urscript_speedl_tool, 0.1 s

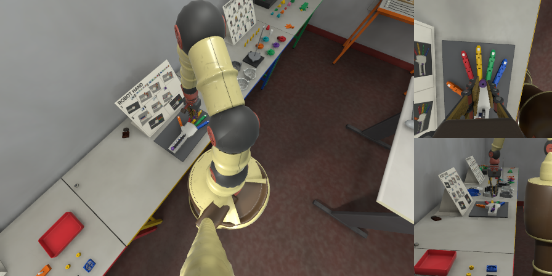R -81 869 540, 1 100 1, 88 0 -48, 18. Camera 971, 0 91 41, 100 0 0

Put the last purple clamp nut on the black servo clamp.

speedl(in_tool([-0.189, 0.007, 0.004, -0.02, 0.01, 0.13]), a=5)
rq_move(254)
